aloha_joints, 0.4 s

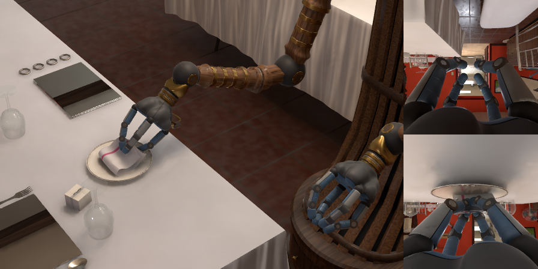R joints 16 13 -10 100 8 -60 -51, 837 -313 807, 79 0 -62, 43 71 56, 4, tips 0 -10 180, 12 -3 180, -1 13 180, -12 5 180. L joints 63 92 -136 132 -13 -66 72, 653 313 884, 87 1 -50, -36 70 -61, 30, tips 0 25 179, 25 0 178, 0 -25 179, -25 0 178. Torso joints 315. Camera 1600 1093 2076, -47 -64 -61, -80 60 -1
[1.098, 1.602, -2.381, 2.308, -0.225, -1.153, 1.249, 0.15, 0.000, 0.025, 0.179, 0.025, 0.000, 0.178, 0.000, -0.025, 0.179, -0.025, 0.000, 0.178, 0.285, 0.223, -0.174, 1.737, 0.135, -1.049, -0.893, 0.02, 0.000, -0.010, 0.180, 0.012, -0.003, 0.180, -0.001, 0.013, 0.180, -0.012, 0.005, 0.180, 0.315]

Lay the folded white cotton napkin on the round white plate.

[1.098, 1.603, -2.381, 2.308, -0.225, -1.153, 1.249, 0.15, 0.000, 0.025, 0.179, 0.025, 0.000, 0.178, 0.000, -0.025, 0.178, -0.025, 0.000, 0.178, 0.317, 0.226, -0.213, 1.709, 0.143, -0.994, -0.889, 0.00, 0.000, 0.015, 0.163, -0.023, 0.000, 0.155, 0.000, -0.022, 0.155, 0.022, 0.000, 0.155, 0.315]
